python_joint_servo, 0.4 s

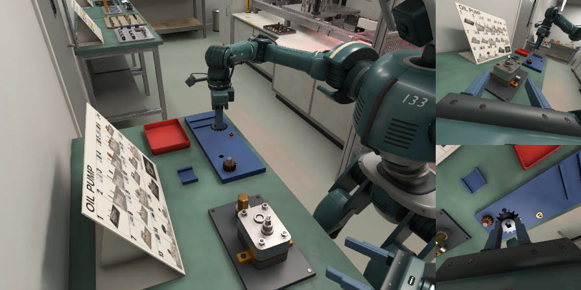R joints 91 66 -79 109 -86 101 -119, 425 -318 146, 1 -1 -100, -31 -95 1, 27. L joints 66 92 -91 123 8 32 -119, 395 219 138, 45 -88 -13, -89 -45 -1, 75. Torso joints 370. Base. Camera 725 446 631, -29 -76 -57, -93 37 -2
right.servo_j([1.595, 1.145, -1.377, 1.894, -1.508, 1.770, -2.072])
right.gripper.move(0.027)
left.servo_j([1.144, 1.603, -1.585, 2.140, 0.134, 0.553, -2.082])
left.gripper.move(0.075)
torso.move(0.370)
base.move(0.000, 0.000, 0.000)

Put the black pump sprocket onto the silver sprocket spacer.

right.servo_j([1.703, 0.830, -1.382, 1.834, -1.414, 1.819, -1.803])
right.gripper.move(0.018)
left.servo_j([1.143, 1.603, -1.585, 2.140, 0.135, 0.554, -2.084])
